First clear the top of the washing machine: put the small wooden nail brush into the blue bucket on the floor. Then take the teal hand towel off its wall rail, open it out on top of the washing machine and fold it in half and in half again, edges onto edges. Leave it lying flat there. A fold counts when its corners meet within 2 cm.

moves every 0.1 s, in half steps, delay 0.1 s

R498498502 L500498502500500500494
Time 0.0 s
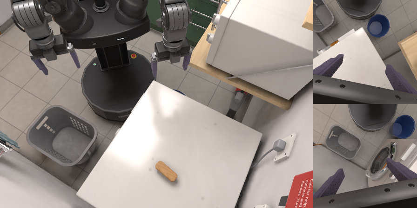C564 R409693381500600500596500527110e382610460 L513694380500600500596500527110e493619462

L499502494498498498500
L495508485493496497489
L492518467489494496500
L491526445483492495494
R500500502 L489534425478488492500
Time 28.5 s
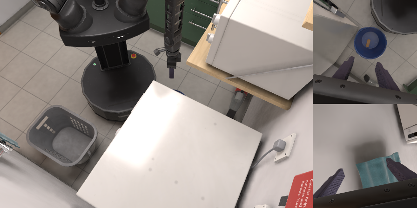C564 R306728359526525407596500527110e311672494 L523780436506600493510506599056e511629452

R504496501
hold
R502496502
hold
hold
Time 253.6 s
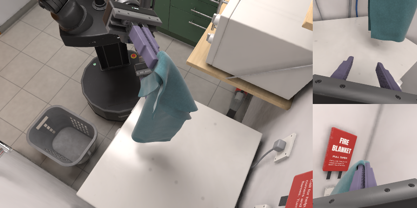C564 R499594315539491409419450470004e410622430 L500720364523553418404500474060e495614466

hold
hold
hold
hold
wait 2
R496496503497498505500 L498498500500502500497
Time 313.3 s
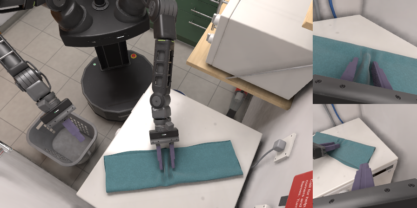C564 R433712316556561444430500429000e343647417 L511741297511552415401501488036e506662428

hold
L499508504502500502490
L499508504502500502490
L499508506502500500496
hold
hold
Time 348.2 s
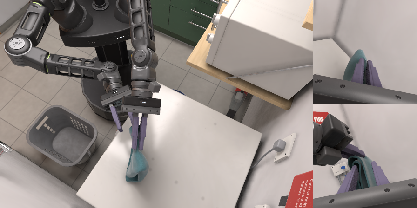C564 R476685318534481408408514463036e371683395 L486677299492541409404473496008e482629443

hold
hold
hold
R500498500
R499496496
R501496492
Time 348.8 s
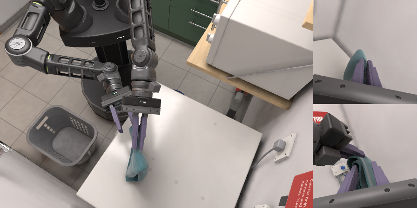C564 R477685317534481408408514463036e372683395 L486677299492541409404473496008e482629443

R500496490
R502496489
R502496489
R502496489
R502496487
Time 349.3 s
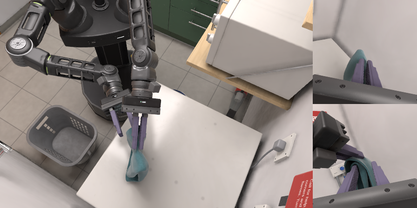C564 R477684314534481408408514464036e372683395 L486677299492541409404473496008e482629443

R504496487
R502496489
R501496492
R501498494
hold
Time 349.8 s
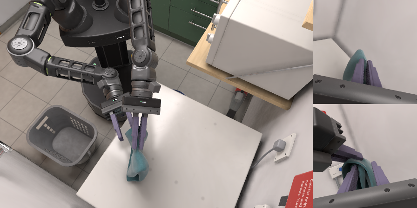C564 R478684310534481408408514463036e374683394 L486677299492541409404473496008e482629443

R500498502
hold
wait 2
R499498506
R497498509500502500500
R498500513
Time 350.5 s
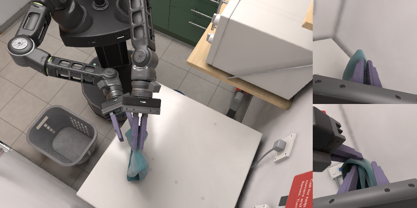C564 R478684310534481408408514463036e374683394 L486677299492541409404473496008e482629443

R499500516
R497500519
R497500519
R497502519
R495502519
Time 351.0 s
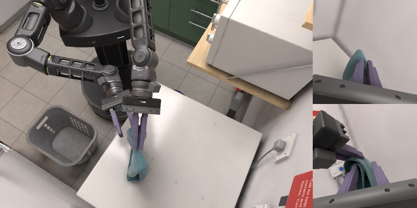C564 R477684314533481408408514464036e373683395 L486677299492541409404473496008e482629443

R493502519
R496502521
R497502517
R496500511
R497500507
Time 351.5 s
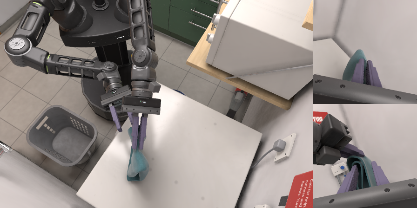C564 R476685319533481408408514464036e371683395 L486677299492541409404473496008e482629443

hold
hold
hold
R502500500500500498500
R504502497501500496500
R505504495501498494500
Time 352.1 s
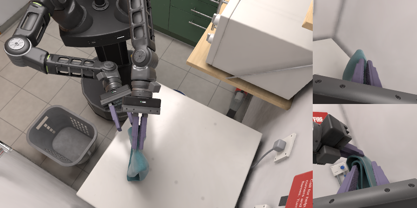C564 R475686319533481407408514464036e371683395 L486677299492541409404473496008e482629443

R507504491501498494500
R504504489501500496500
R504502489502500498500
R502498487
R502496487
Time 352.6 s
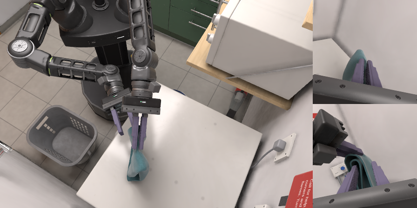C564 R477687316533481407409519464036e373686395 L486677299492541409404473496008e482629443

R502498487
R502498489
R503498491
R501498496
R500498500
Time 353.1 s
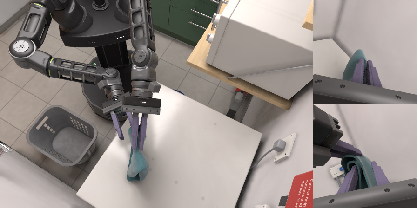C564 R477687312533481407409519464036e374686394 L486677299492541409404473496008e482629443

hold
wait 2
R502494500
R502492498
R504490497
R504488497500500502500
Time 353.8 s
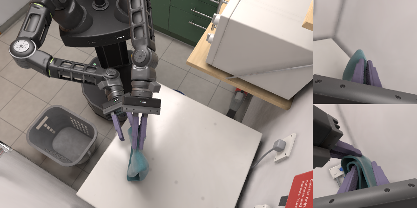C564 R478686311533481407409519464036e374685394 L486677299492541409404473496008e482629443

R502486500501498506500
R502484502504496510500
R502484502504496511500
R500484502504496510500
R500486502504494510500
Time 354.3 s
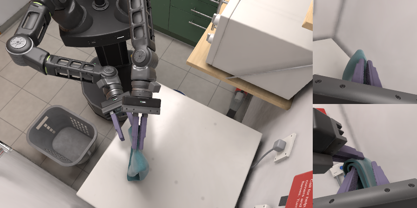C564 R478683310536485408408514462036e373681395 L486677299492541409404473496008e482629443

R503486504504494511500
R501486504502496510500
R501490504501498506500
R500494502
hold
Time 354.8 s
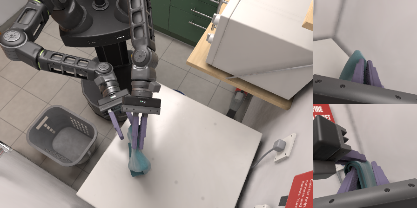C564 R479680310540491409409507459036e370675396 L486677299492541409404473496008e482629443

hold
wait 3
R498496502
hold
hold
hold
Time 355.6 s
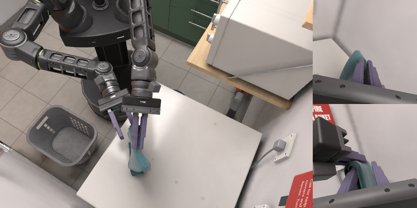C564 R478680310540491409409507459036e370674396 L486677299492541409404473496008e482629443

hold
R502498502500498500491
R505498503500496502482
R507498503499494504500
R507500505499492504476
R509500505501490504500
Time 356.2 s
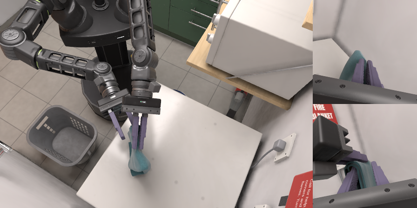C564 R480680310544492410410505456031e370674396 L486677299492541409404473496008e482629443

R507500505501490504481
R505498503499490504500
R505498503499490504500
R507498505501490504500
R507498505501490504500
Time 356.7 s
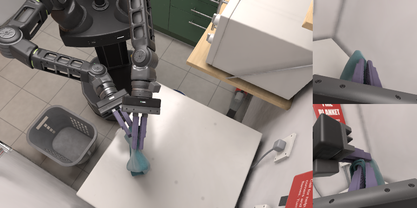C564 R481680311552494415415502447007e367672397 L486677299492541409404473496008e482629443

R505496505498492502500
R503496504498494502500
R503498504
hold
hold
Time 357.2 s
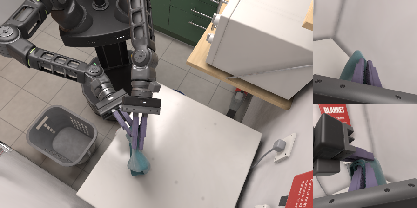C564 R482680311557495418418500443007e365672397 L486677299492541409404474496008e482629443

hold
hold
hold
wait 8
R500496502499500504500 L500496502498500502500
R498492502499500508500 L498494502497500509500
